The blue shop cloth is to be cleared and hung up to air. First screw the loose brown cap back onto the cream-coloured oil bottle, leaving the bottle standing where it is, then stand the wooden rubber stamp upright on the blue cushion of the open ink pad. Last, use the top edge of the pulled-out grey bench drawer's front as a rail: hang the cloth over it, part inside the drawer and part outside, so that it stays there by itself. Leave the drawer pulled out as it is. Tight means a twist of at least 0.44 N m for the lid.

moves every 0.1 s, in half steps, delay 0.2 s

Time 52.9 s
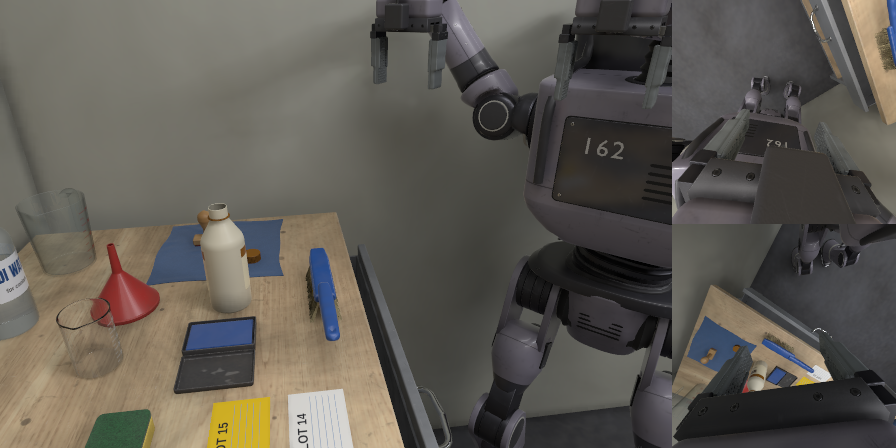C527 R528538458500600501578501437094e547503525 L586537411499600500421499562094e647501377

hold
R500494500 L500494500
R500480500e500482500 L500480500e500482500
R500464500e500464500 L500464500e500464500
R500458500e500456500 L500458500e500456500
R500462500e500460500 L500462500e500458498
R500474500e498468502 L500472500e500468498
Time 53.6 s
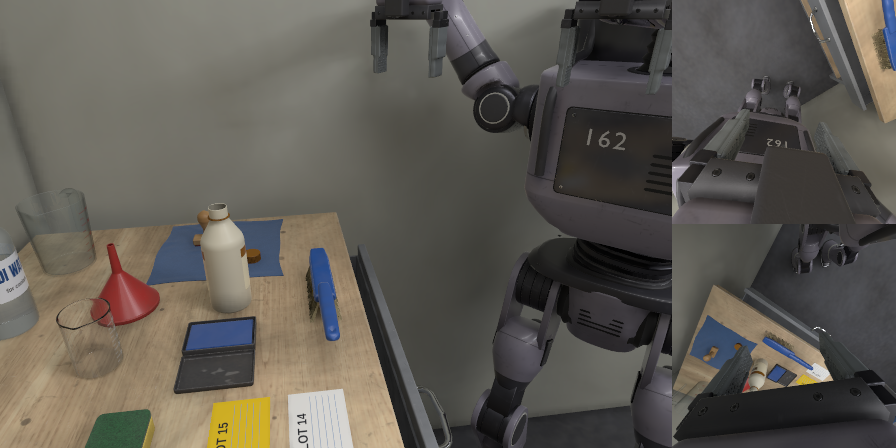C527 R528533458500600501578501437094e547499525 L586531411499600500421499562094e647497378

hold
R500498500
hold
hold
hold
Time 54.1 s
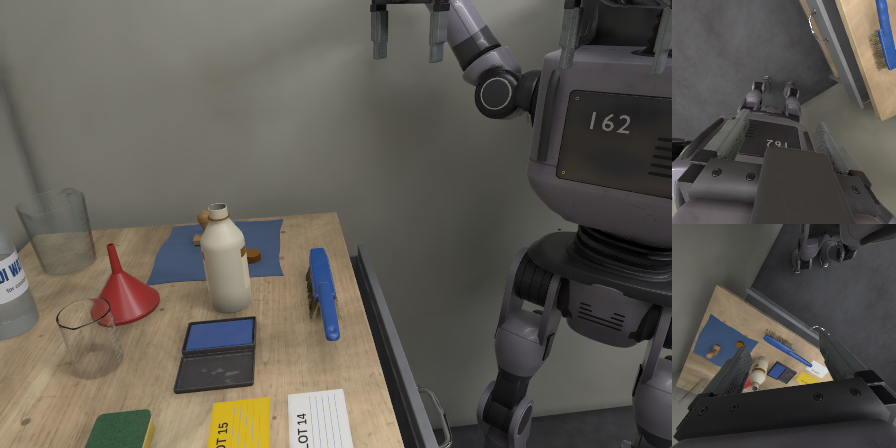C527 R528528458500600501578501437094e547493525 L586527411499600500421499562094e647490377

R498500500
R492502500498502500500
R478506503496506500500
R458510508494510502500e478522511
R436518513490516502500e467534515
R419528517488522500500e459544520
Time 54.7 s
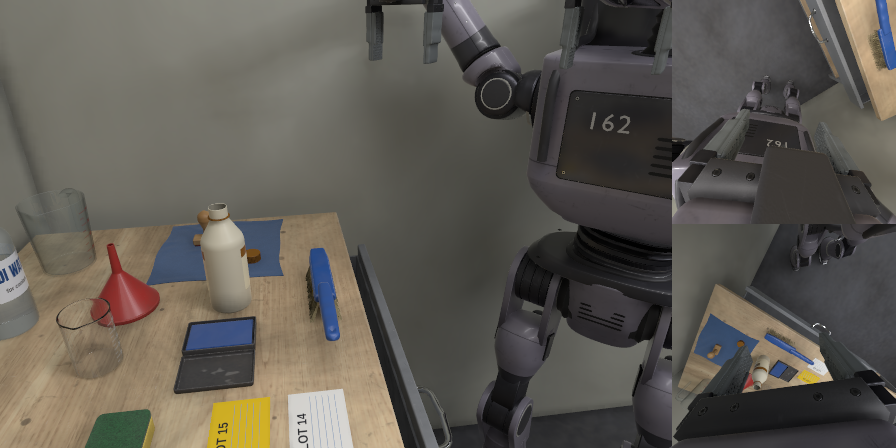C527 R525529459500600499576500435094e546494526 L586527411499600500421499562094e647490377

R405540522488526500500e453556520
R393556526490530500500e451566520
R387574531492532500500e449576518
R387590535494534500500e449586516
R391608536496536498500e453596514
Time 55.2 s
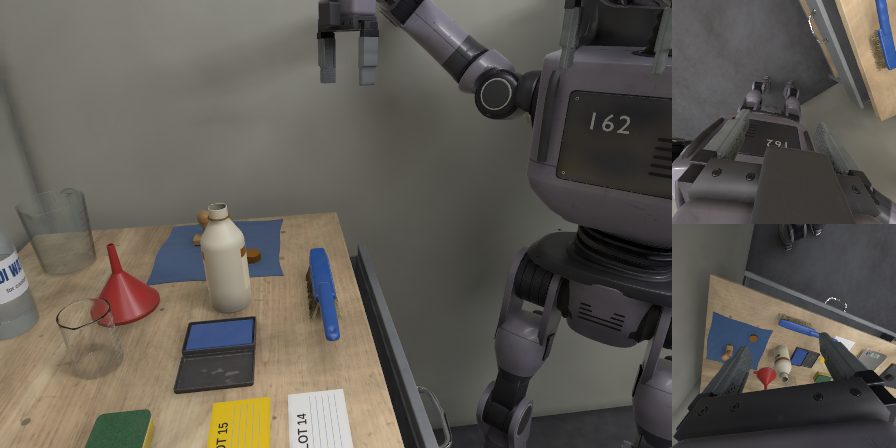C527 R500540465498599489559493420094e535507531 L586527411499600500421499562094e647491377

R401624536500536498500e458598508
R415634533504534498500e464598501
R431640531506530496500e470600497
R445638526508526496500e476592491
R461632522510522496500e483586487
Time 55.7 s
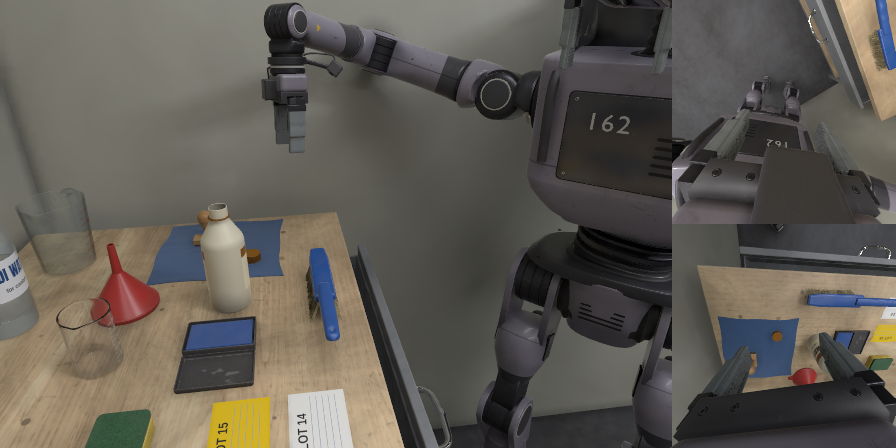C527 R474571474497599489531490405094e523532533 L586527411499600500421499562094e647491377

R475620517512518496500e487580487
R484602511510514498500e493566486
R492578506508510500500e498548490
R498558506506508500500e500532494
R500532502504504500500e500518496
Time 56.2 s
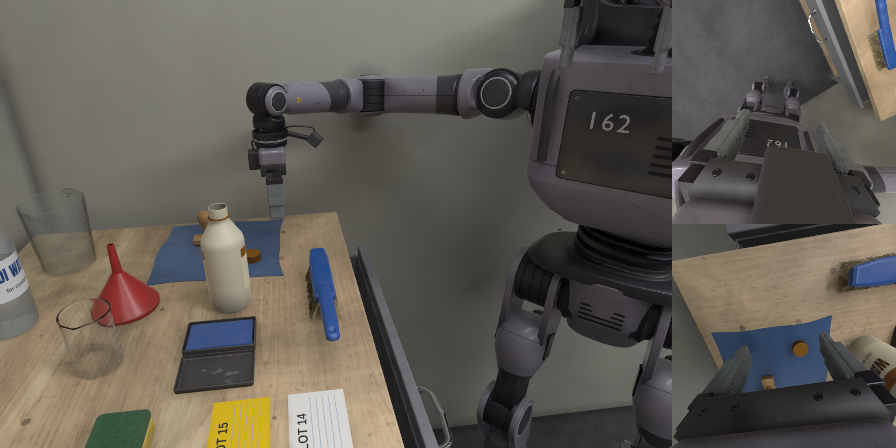C527 R466603479500600497514498401094e518555530 L586527411499600500421499562094e647490377

R500510500e498506496
Re500500500
hold
R500500500
R496502498500500500468
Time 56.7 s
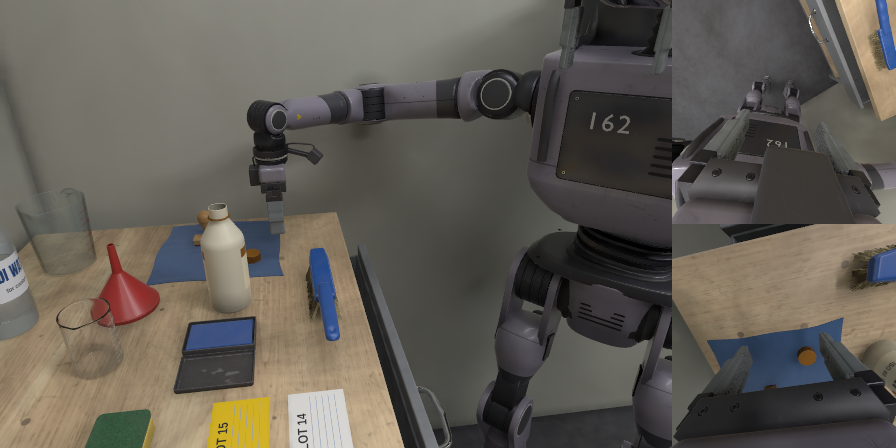C527 R466609480500600500511500401094e518560529 L586527411499600500421499562094e647490377

R481508487
R467516471
R456522460
R456524460
R467524469
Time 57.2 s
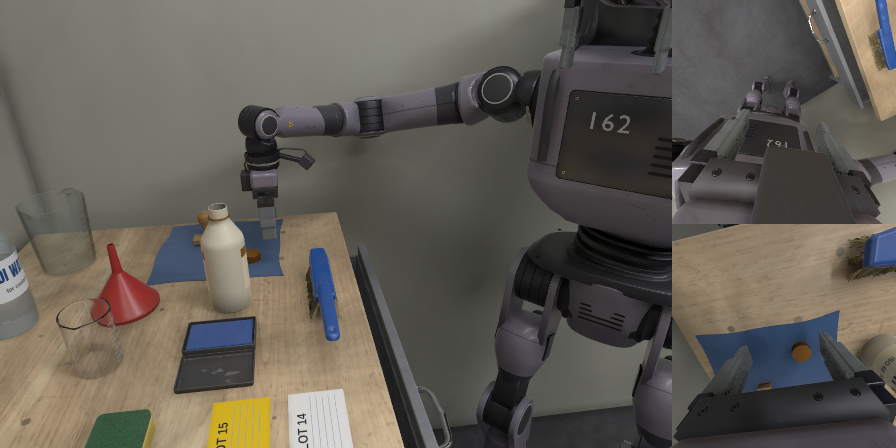C527 R461612476500600500511500401089e516566523 L586527411499600500421499562094e647490377

R477526481
R486528489
R492530494
R494530498500500500500
R498528500
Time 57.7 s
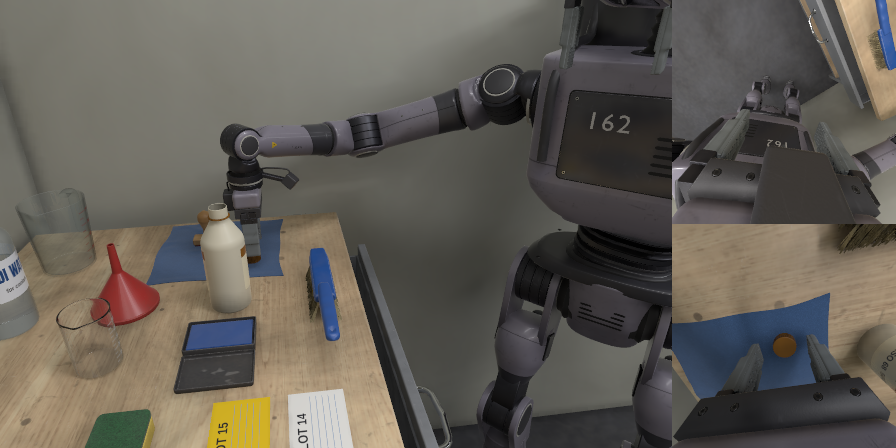C527 R454619470500600500511500401062e513573510 L586527411499600500421499562094e647490377

R500518498
hold
hold
hold
R500498502500500500460
R500500502500500500460
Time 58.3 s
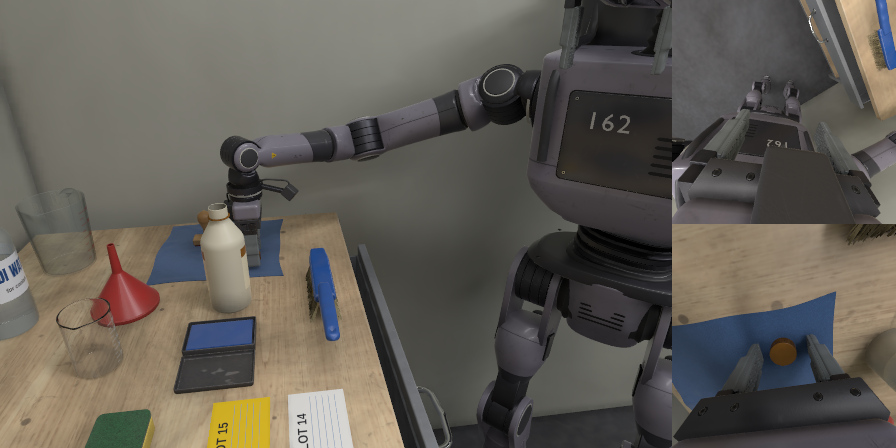C527 R453623469500600500511500401062e513575509 L586527411499600500421499562094e647490377

R500500500500500500460
hold
hold
R500500500500500500462
hold
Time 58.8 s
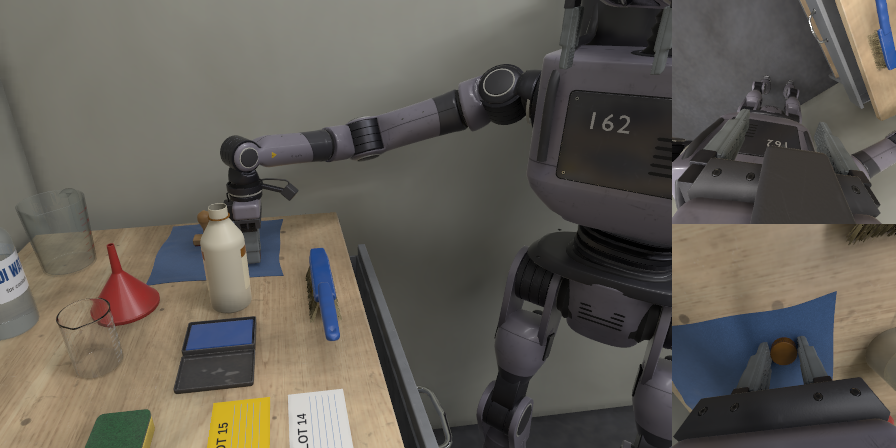C527 R453623470500600500511500401034e513575509 L586527411499600500421499562094e647490377

hold
R500484498
R500456496
R500426494
R500406492
R498396492e484450491
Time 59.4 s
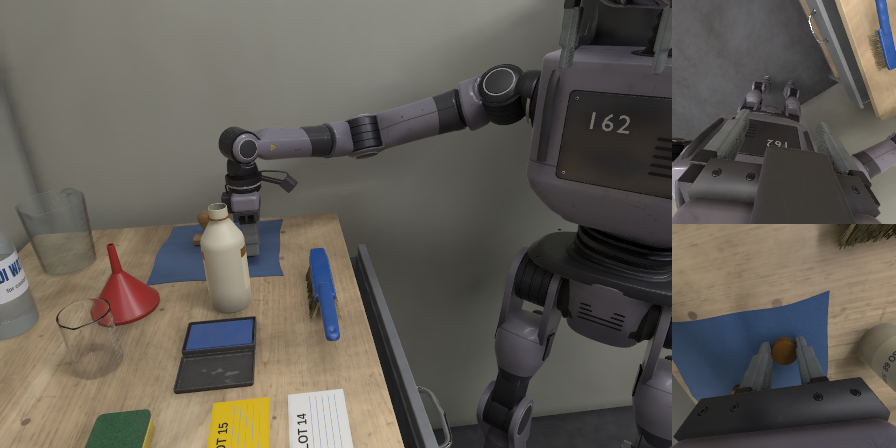C527 R453617469500600500511500401034e513573509 L586527411499600500421499562094e647490377

R498392492e484440491
R500390488e483438483
R499392480e483438469
R497400466500498500500e486440457
R494416448e488442442
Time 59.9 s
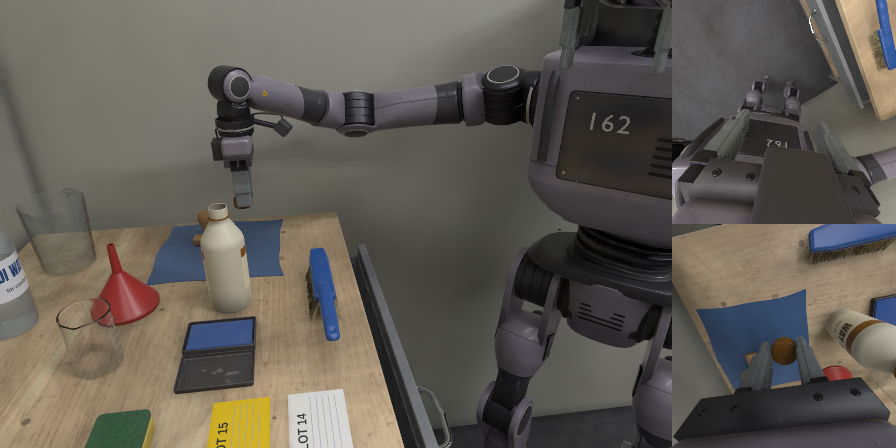C527 R453589466500600500510500401034e508560506 L586527411499600500421500562094e647491377

R491438432e491442432 Le500500498
R491462420e497442426
R491480414e505454420
R489492414500500502500
R491502420
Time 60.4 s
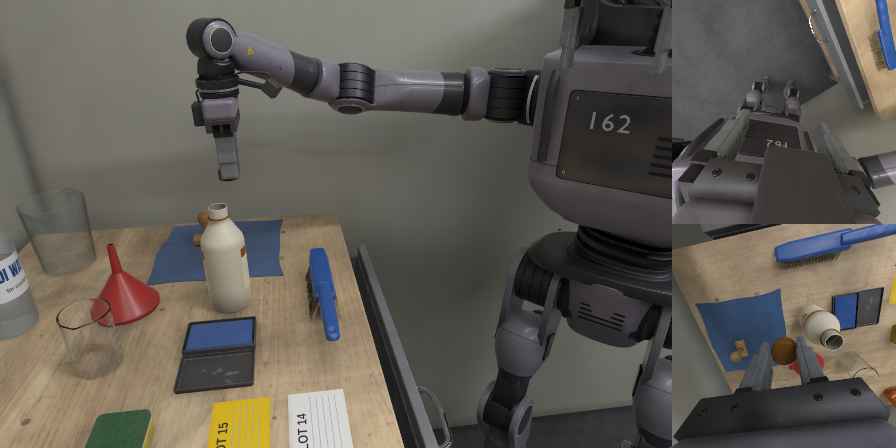C527 R451572449501600500511500401034e506544490 L586527411499600500421499562094e647491377

R491506434
R494504458
R497500482
hold
hold
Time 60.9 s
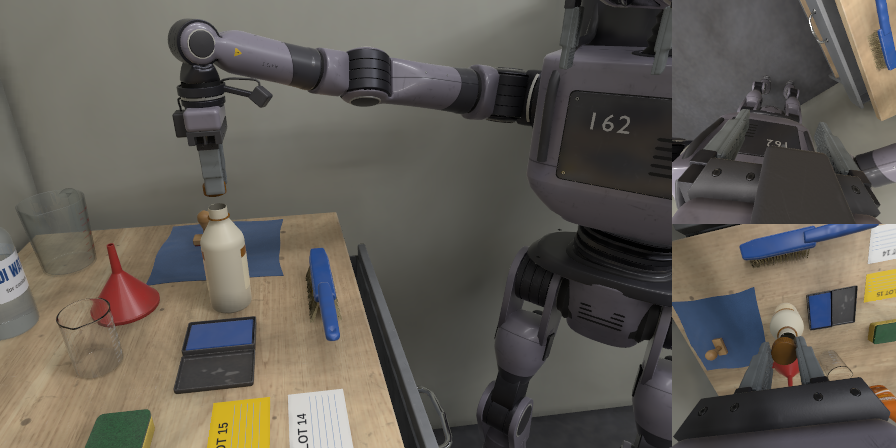C527 R449572433500600500511500401034e511535465 L586527411499600500421499562094e647491377

hold
hold
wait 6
R500500498500500502500
R500500496e496498512
R502500496e498492508
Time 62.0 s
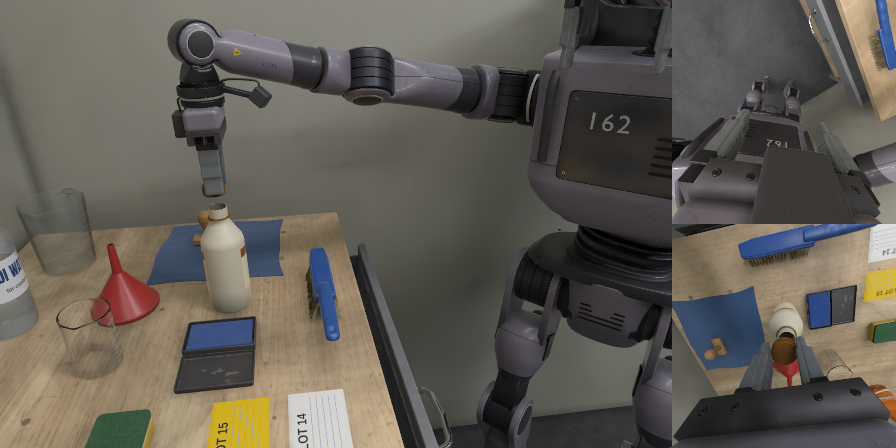C527 R449572433500600500511500401034e512534463 L586527411499600500421499562094e647491377

R502502496e500492506
R502506498e496496508
R502504500e496498508
R502502500e498498504
Re500496500
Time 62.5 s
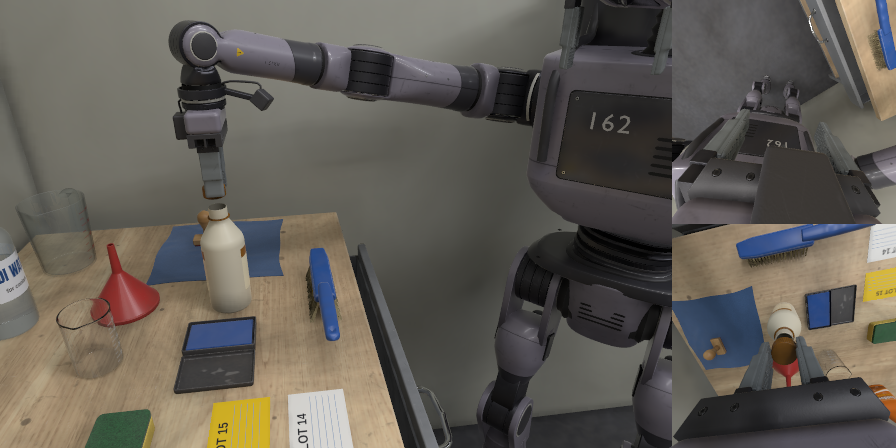C527 R449573432500600500511500401034e511533466 L586527411499600500421499562094e647491377

R500500500
hold
hold
R500512500
R500524500
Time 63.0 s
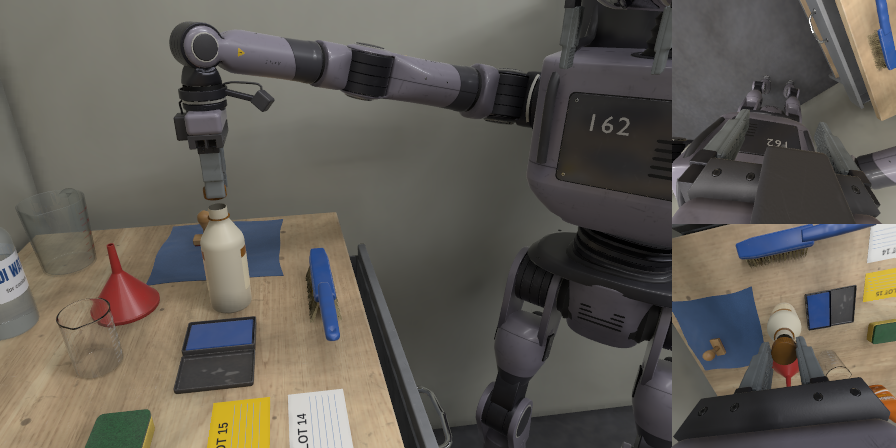C527 R450573432500600500511500401034e511533467 L586527411499600500421499562094e647491377

R500526500
R500520500
R500516500
R500516500
R500512500
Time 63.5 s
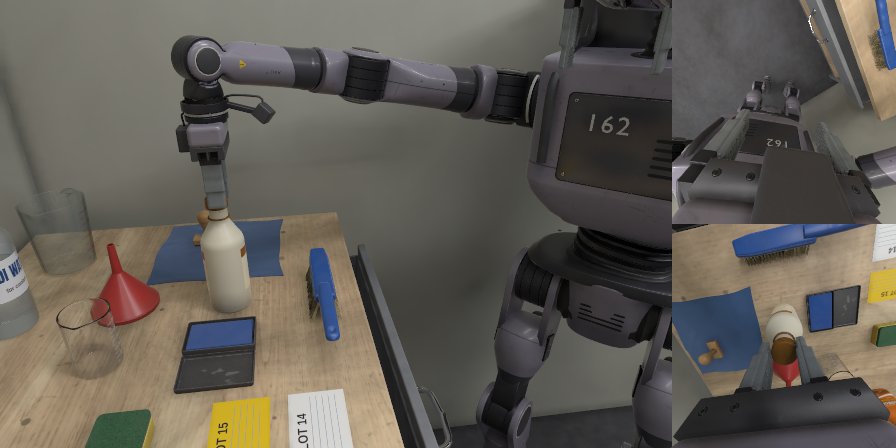C527 R450578432500600500511500401034e510535470 L586527411499600500421499562094e647491377

hold
hold
R500502500500500500514
hold
hold
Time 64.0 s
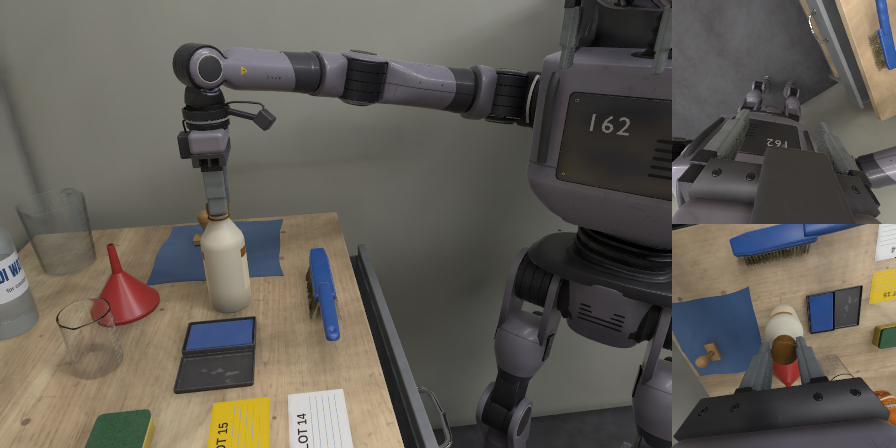C527 R450580432500600500511500401034e509536471 L586527411499600500421499562094e647491377

hold
hold
hold
R500494500
R500484500
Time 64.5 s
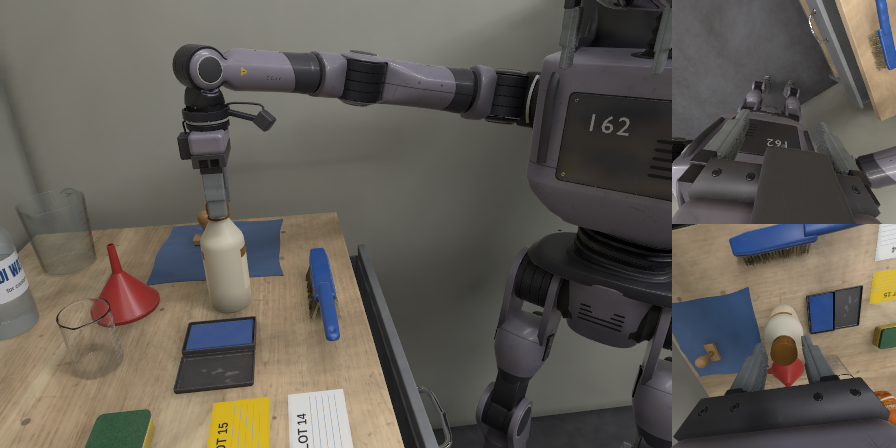C527 R450580432500600500511500401048e509536472 L586527411499600500421499562094e647491377

R500480500
R498482500
R496486498
R496490498
R498492500
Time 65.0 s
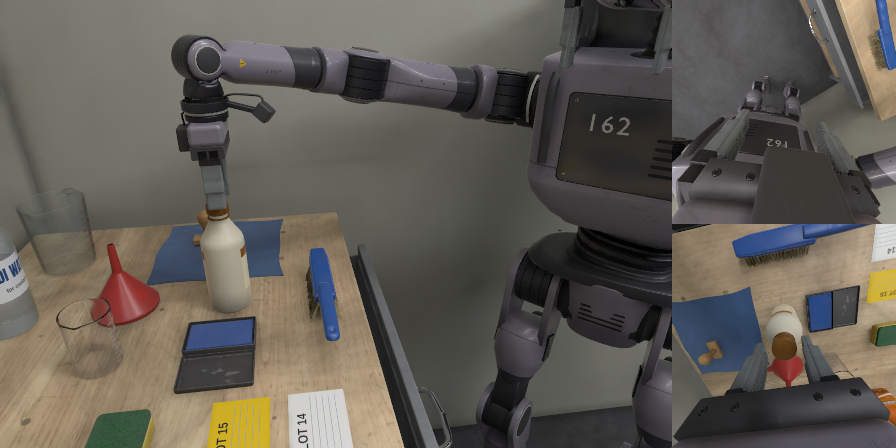C527 R450577432500600500511500401048e510535470 L586527411499600500421499562094e647491377

R500496500
hold
hold
hold
R500500500500500500470
hold
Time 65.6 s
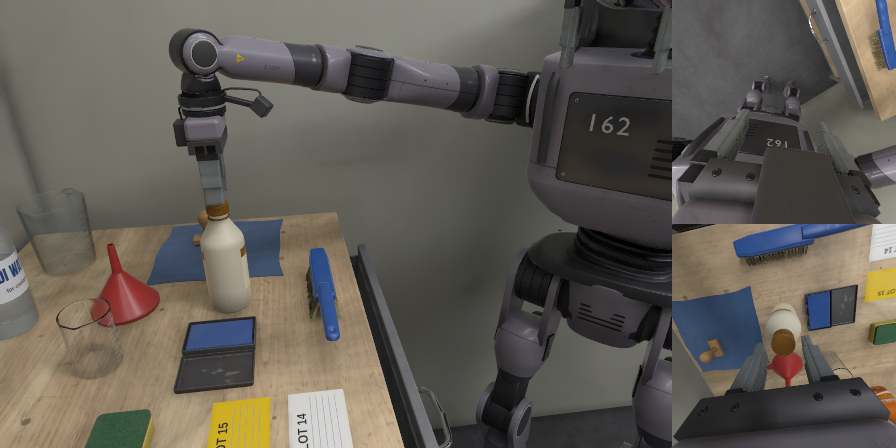C527 R449575432500600500511500401048e511534466 L586527411499600500421499562094e647491377

hold
hold
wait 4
R498504500
R498510500
R498514500502502498500
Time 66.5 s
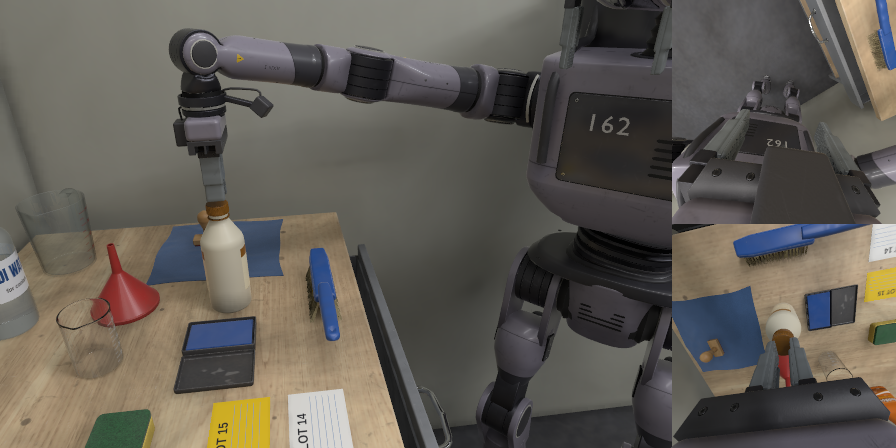C527 R449575432500600500511500401018e511534466 L586527411499600500421499562094e647491377

R498514502
R500514500
R500510502
R500510502
hold
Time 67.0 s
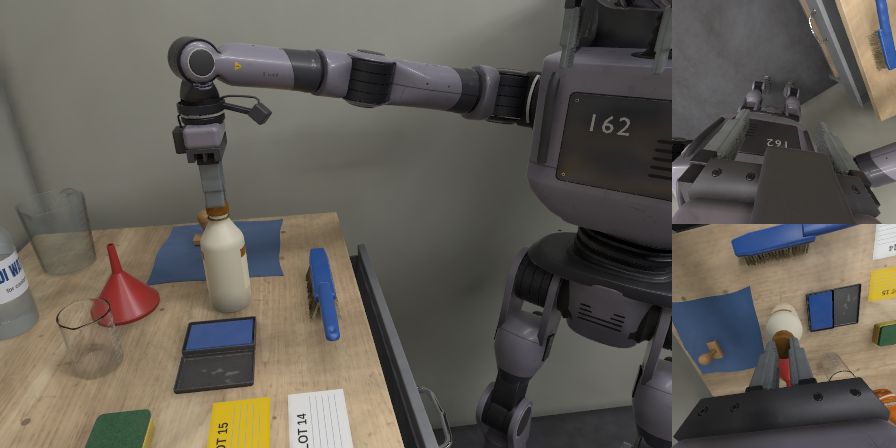C527 R449578432500600500510500401018e511535464 L586527411499600500421499562094e647491377

hold
hold
R498522502504512498500
R498532504506524498500
R498542506506530496500
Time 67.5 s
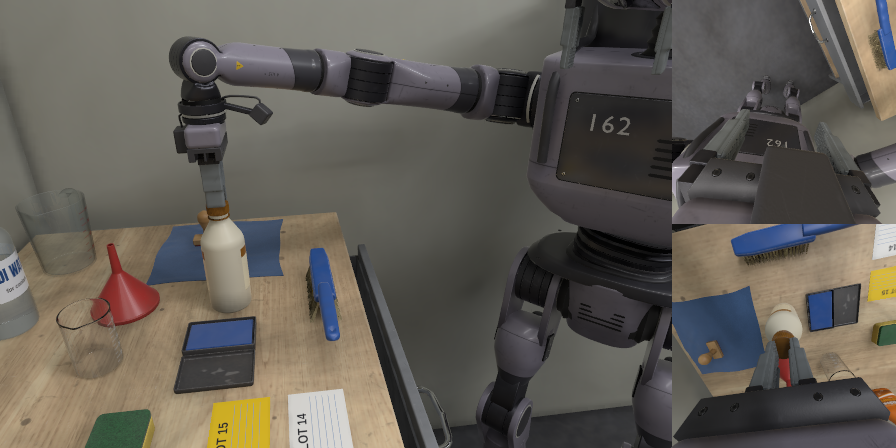C527 R449578432500600500510500401018e511535466 L586527411499600500421499562094e647491377

R494552508506538496500
R494554506506564496500e494524498
R494554506508594496500e496526502
R494554508506608496500e494520502
R494554508506610496500e496522502
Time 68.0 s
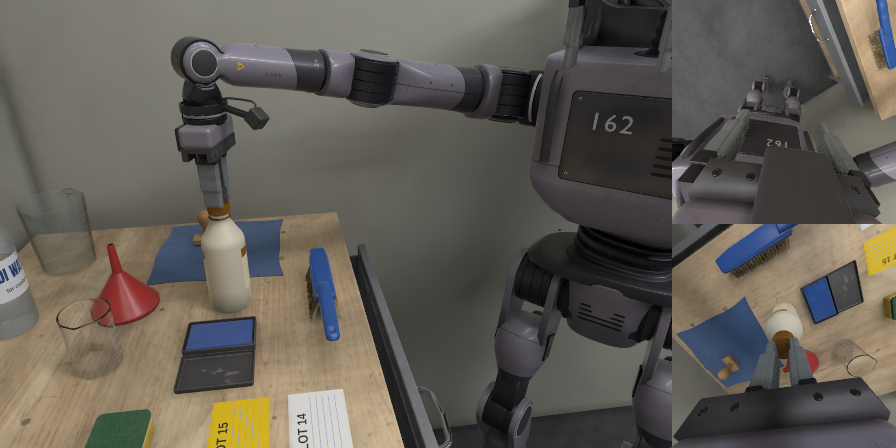C527 R449578432499600501475501403018e512536463 L587526411499600500421499562094e647491377

R494552508508616496500e498526500
R494552506508614496500e498524500
R496552508506612496500e494518502
R496552508506612496500e496520502
R496552506508612496500e498524500
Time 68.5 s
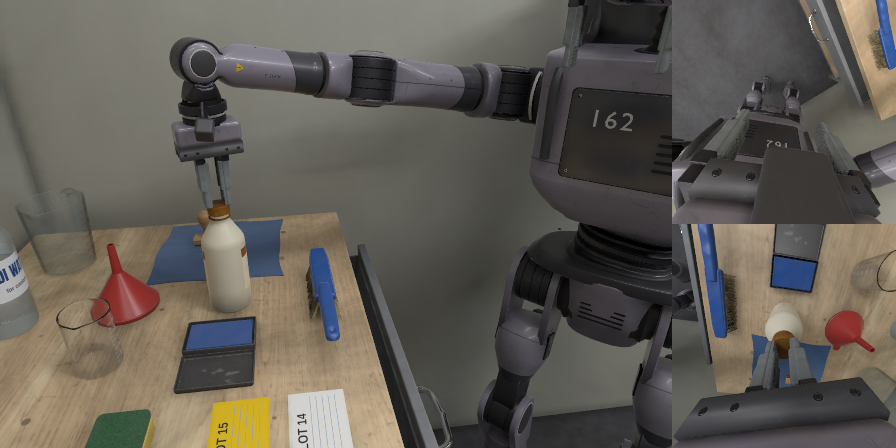C527 R449578432500600501405500468018e511536463 L587526411499600500421499562094e647490377

R496552506508610496500e496522500
R496552506508610496500
R496552506506610496500e494522500
R496550506506610496500
R496552506506606496500
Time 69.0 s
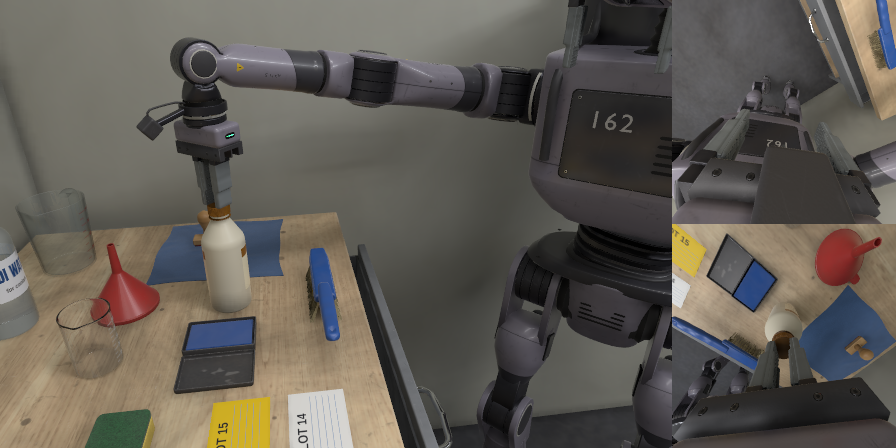C527 R449578432500600501424499564018e512536462 L587526411499600500421499562094e647490377

R496558506508580496500
R496564506508558494500
R496566506508568494500e500528494
R490510498500500498500
R490510498500478498500
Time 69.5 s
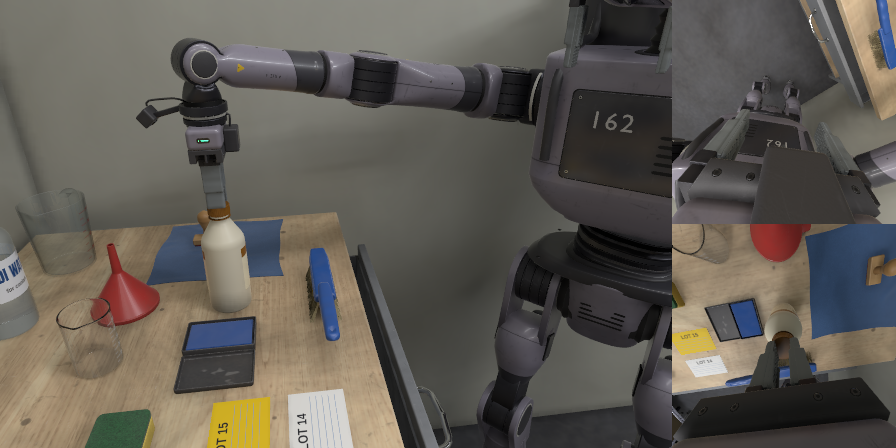C527 R449578432499600501494499600018e512536462 L587526411499600500421499562094e647490377

hold
hold
hold
hold
R502504502
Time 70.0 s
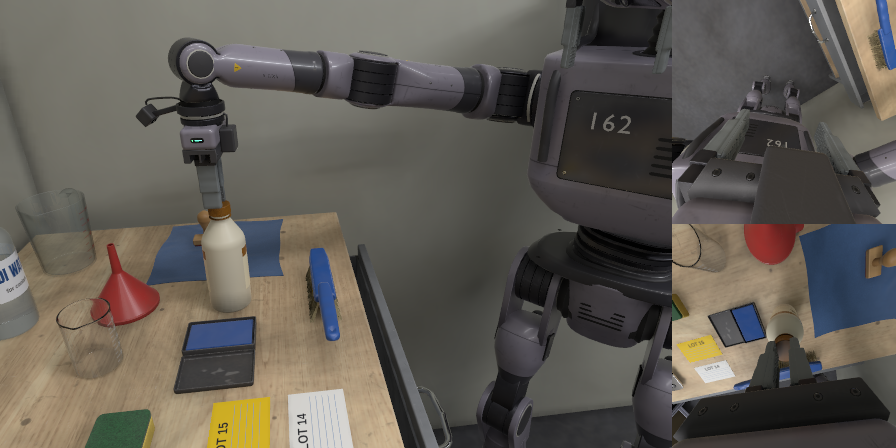C527 R448578432499600501498499600018e512536462 L586526411499600500421499562094e647491377

R504496502500500498500
R504494502
R508496498500500498500
R506498498
hold
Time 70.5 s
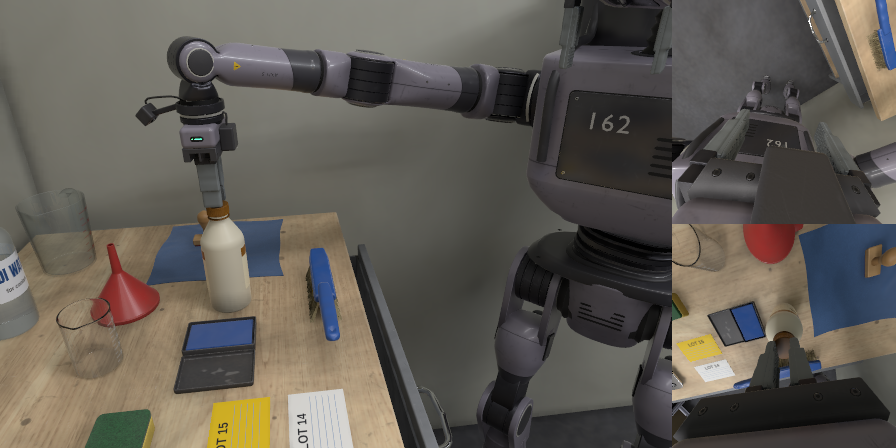C527 R448578432500600501498499600018e511535464 L586527411499600500421499562094e647491377

hold
R498512502
R498526502502502500500
R498534504504502498500
R496544506506502496500
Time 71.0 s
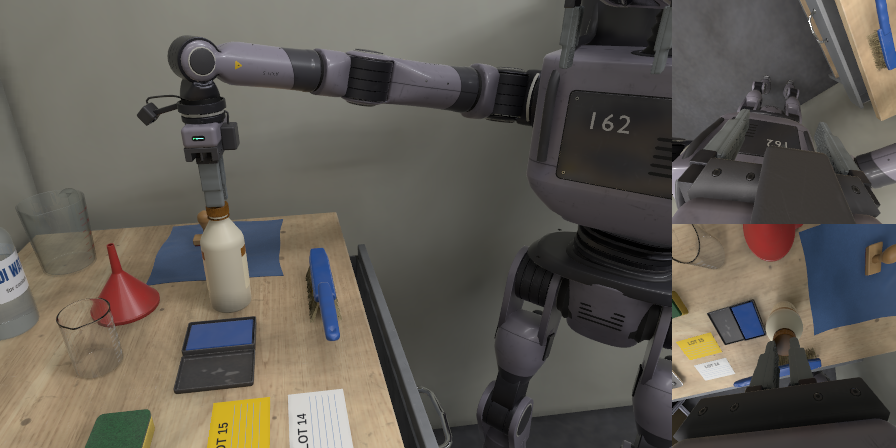C527 R449578432501600501498499600018e511535465 L586526411499600500421499562094e647491377

R496552506506506494500
R496558508506518494500
R496560508508552496500
R494560508508588496500
R490508500500478498500
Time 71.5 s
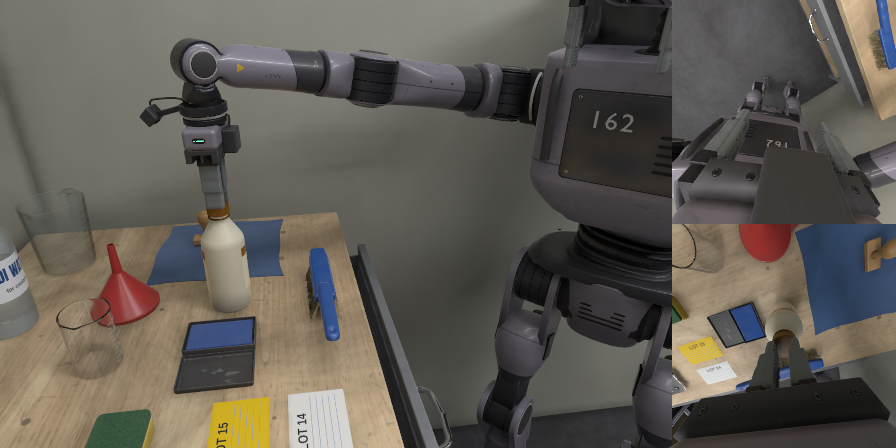C527 R449578432500600501505499600018e511536463 L587526411499600500421499562094e647490377

hold
R494510500
hold
hold
R496508500
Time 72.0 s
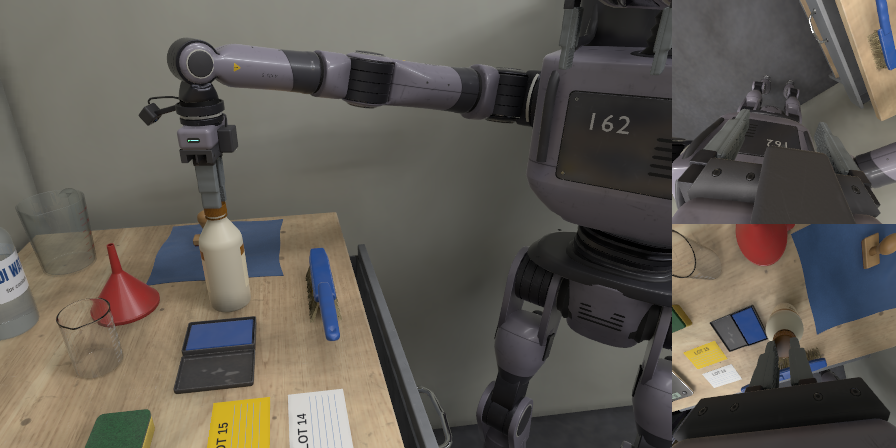C527 R448578432500600500508500600019e512536463 L586527411499600500421499562094e647491377

R498506500
R498504500
hold
R502504500
R504508502
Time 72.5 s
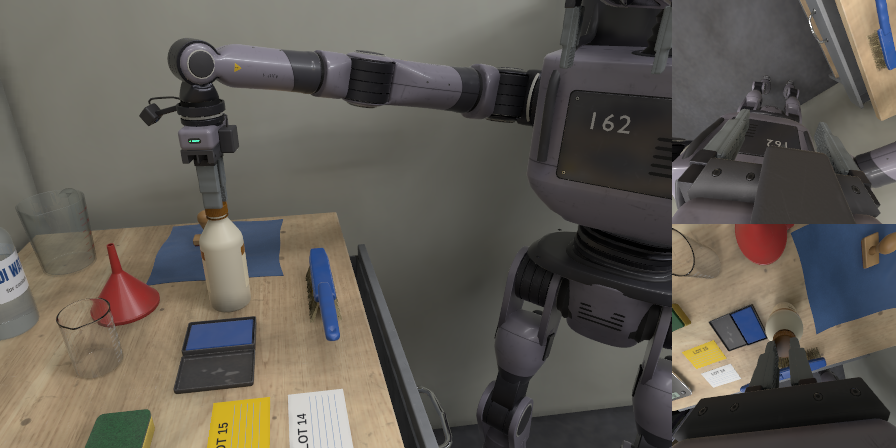C527 R448578432500600501508499600019e511536464 L586527411499600500421499562094e647491377

R500518504500500498500
R500530504504502496500
R498540506506512496500
R496548506506530496500
R496550506506564496500
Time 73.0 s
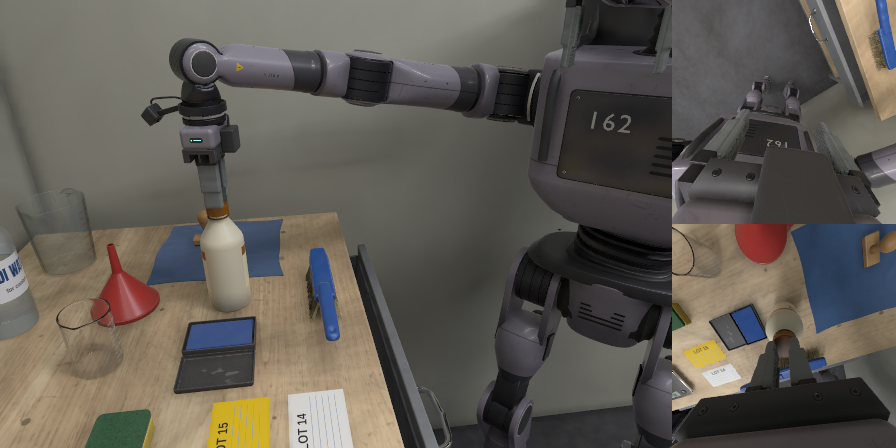C527 R449578432500600501508499600018e511536466 L586526411499600500421499562094e647490377

R496550506506594496500
R496550508506608496500
R496550508506600496500
R496550508506560494500
R496550506506522494500
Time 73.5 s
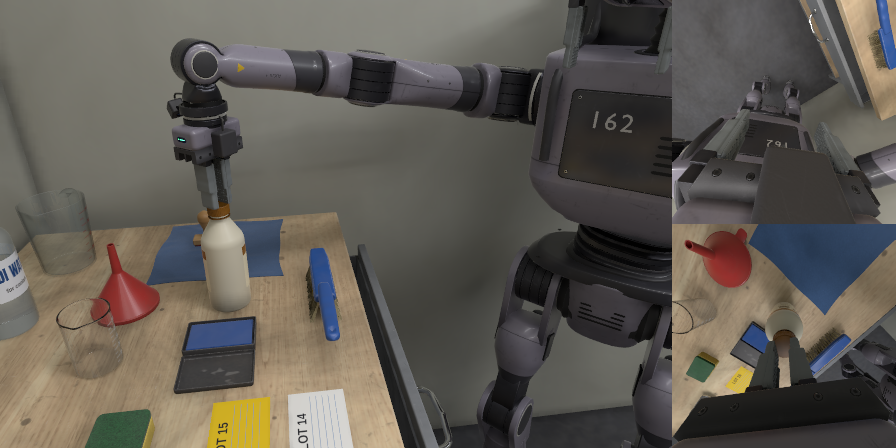C527 R449578432499600501566500575018e511536465 L587527411499600500421499562094e647490377

hold
hold
R496552506506510494500
R496554506506522494500
R498554506506550494500
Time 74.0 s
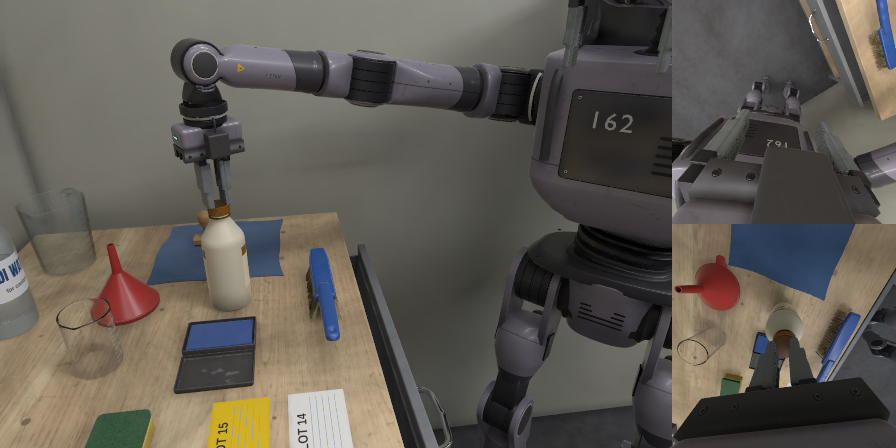C527 R449579433499600501583500556018e511536465 L587526411499600500421499562094e647491377

R496554504506572494500
R494554502504554496500
hold
R490554504504506496500
R490510498500500498500
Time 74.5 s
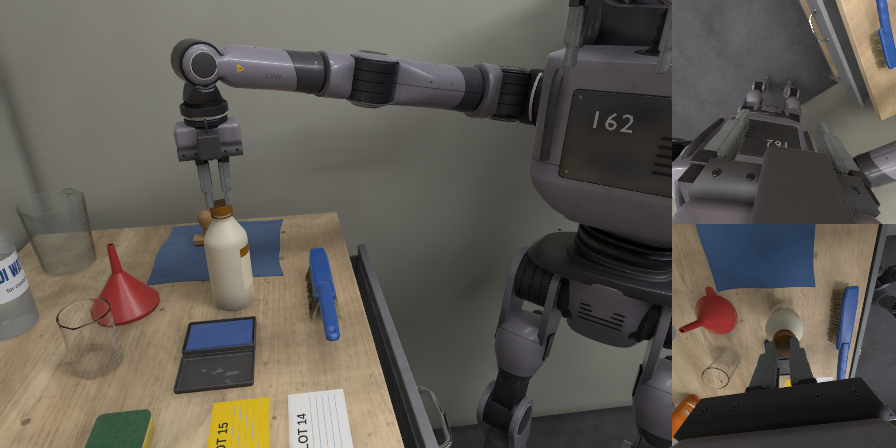C527 R450579433500600502598499519018e511536464 L587526411499600500421499562094e647491377

hold
hold
hold
hold
hold
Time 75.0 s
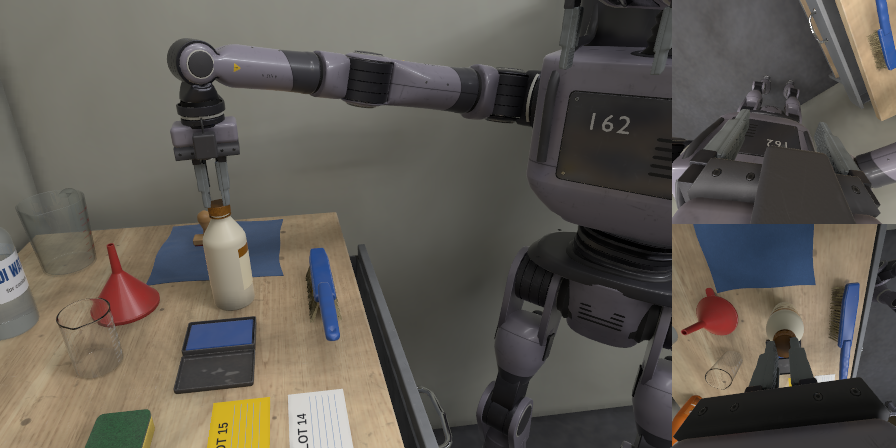C527 R449578433501600501598499519019e511536465 L586527411499600500421499562094e647491377

hold
R498512502500500502500
R500514502498500504500
R496524504500500502500
R492534502
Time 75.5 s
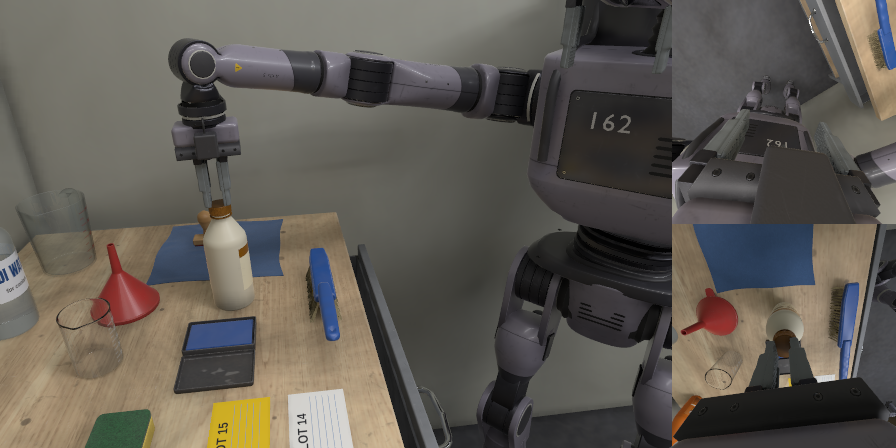C527 R449578433501600501598499518019e510536467 L586526411499600500421499562094e647491377

R490542502504502498500
R488548504
hold
hold
hold
